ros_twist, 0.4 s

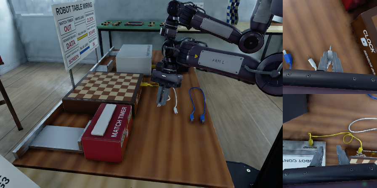R 471 -335 933, 20 4 -98, -20 98 0, 34. L 468 -7 825, 15 27 -95, 88 -48 0, 11. Base. Camera 459 613 1216, 12 -86 -50, -99 -14 -1

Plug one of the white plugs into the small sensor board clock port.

right_twist: {linear: {x: 0.000, y: 0.000, z: 0.000}, angular: {x: 0.00, y: 0.00, z: 0.00}}
right_gripper: {position: 0.034}
left_twist: {linear: {x: 0.025, y: -0.002, z: 0.006}, angular: {x: -0.01, y: 0.01, z: -0.63}}
left_gripper: {position: 0.000}
cmd_vel: {linear: {x: 0.000, y: 0.000}, angular: {z: 0.000}}
